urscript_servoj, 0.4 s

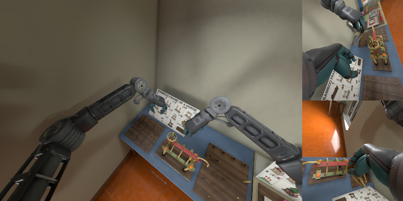R joints 66 51 -66 97 106 -86 -72, 477 -192 383, 3 -8 -100, -43 90 -8, 11, tips 15 31 125, 24 56 126, 6 57 126, -10 42 58. L joints 74 20 -70 69 97 -71 -48, 596 0 402, 0 0 -100, 1 100 0, 34, tips 15 -22 124, 24 -72 126, 7 -72 125, -10 -40 66. Torso joints 516. Base. Camera 237 7 926, 64 6 -76, 9 -100 0
servoj([1.1466, 0.8842, -1.1593, 1.6997, 1.8574, -1.5065, -1.2559]) # right
rq_move(226) # right
set_thumb([0.015, 0.031, 0.125]) # right
set_index([0.024, 0.056, 0.126]) # right
set_middle([0.006, 0.057, 0.126]) # right
set_ring([-0.010, 0.042, 0.058]) # right
servoj([1.2906, 0.3522, -1.2264, 1.2126, 1.6995, -1.2462, -0.8365]) # left
rq_move(164) # left
set_thumb([0.015, -0.022, 0.124]) # left
set_index([0.024, -0.072, 0.126]) # left
set_middle([0.007, -0.072, 0.125]) # left
set_ring([-0.010, -0.040, 0.066]) # left
set_torso([0.516])
set_base([0.000, 0.000, 0.0000])

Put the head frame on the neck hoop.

servoj([1.2638, 0.6121, -1.1768, 1.5192, 1.9479, -1.7913, -1.5293]) # right
rq_move(255) # right
set_thumb([0.015, 0.040, 0.123]) # right
set_index([0.023, 0.051, 0.124]) # right
set_middle([0.006, 0.053, 0.124]) # right
servoj([1.2907, 0.3531, -1.2260, 1.2141, 1.7000, -1.2466, -0.8358]) # left
set_index([0.024, -0.071, 0.125]) # left
set_base([0.000, 0.000, 0.0004])
